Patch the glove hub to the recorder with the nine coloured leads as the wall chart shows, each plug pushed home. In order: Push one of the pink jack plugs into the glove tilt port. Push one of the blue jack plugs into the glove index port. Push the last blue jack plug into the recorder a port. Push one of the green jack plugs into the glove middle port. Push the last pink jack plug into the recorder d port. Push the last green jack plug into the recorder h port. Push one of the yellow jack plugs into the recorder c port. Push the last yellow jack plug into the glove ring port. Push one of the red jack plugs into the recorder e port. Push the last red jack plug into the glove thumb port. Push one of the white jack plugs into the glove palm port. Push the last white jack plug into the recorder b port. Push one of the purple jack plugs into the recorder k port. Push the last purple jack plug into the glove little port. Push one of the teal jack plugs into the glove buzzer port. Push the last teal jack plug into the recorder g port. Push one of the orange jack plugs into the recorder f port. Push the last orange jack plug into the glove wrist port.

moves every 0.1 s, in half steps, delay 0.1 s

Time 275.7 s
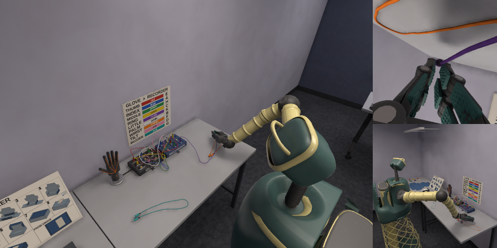C535 R562761601469537588406500467011e651647525

R441414477477526492500
R432420472477526492500
R429424469479526496500
R426428468479524496500
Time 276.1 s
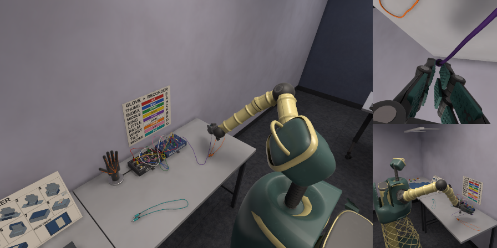C535 R547742595489554583401500487011e633627519

R419434466477524497500
R413444462476526499500
R410466459476528499500
R410486459474528500500
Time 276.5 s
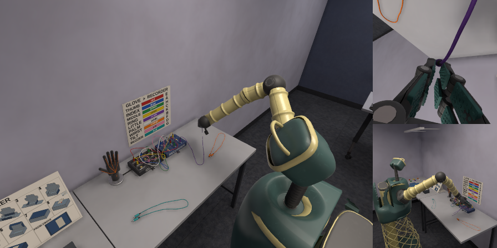C535 R530733587503567574400500505011e613616513

R412496459475528502500
R413500458476526504500
R413500458474526506500
R416502459475528508500
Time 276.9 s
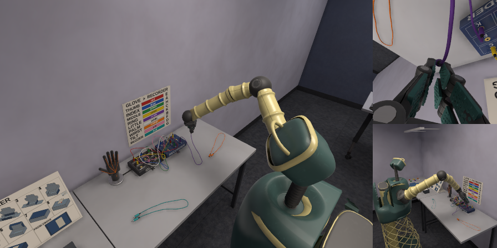C535 R511732578516580558403501525011e596620512

R416502459478528509500
R416504459478526509500
R418502458477526512500
R417502456477528514500
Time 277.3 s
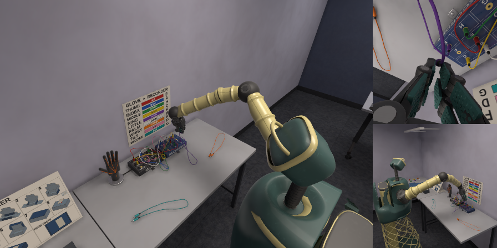C535 R493733569520590538411500545011e583628512

R420504457479528513500
R419504455480526515500
R419504455481526517500
R421504455481528517500
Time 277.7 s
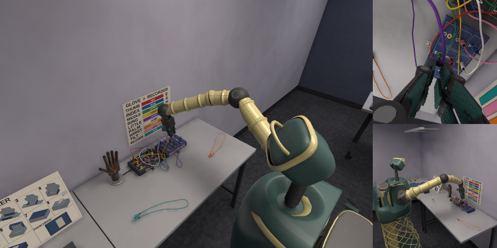C535 R474734559516597519422500563011e572637511

R421504455482528518500
R418506454482528520500
R420506453484528519500
R420506453485526521500
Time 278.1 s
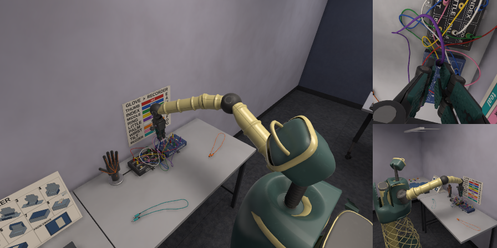C535 R457735548505600503437501578011e563645509

R422508452486526523500
R427512454488528524500
R442528463488528524500
R457544470490528523500
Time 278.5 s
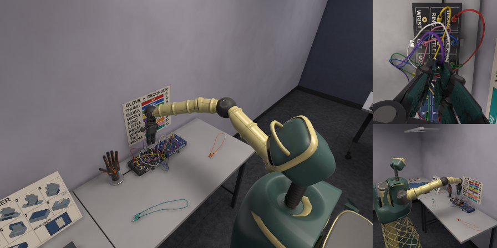C535 R440740537485599493457501590011e559650508

R477562481492526523500
R493572488494522522500
R500572496495514515500
R504564498499506507500
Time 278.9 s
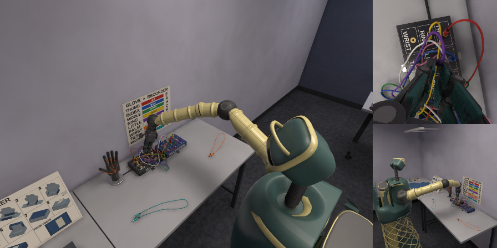C535 R437755535472596491470501595011e562657513

R502546499e496516502
R502526499
R503510501
hold
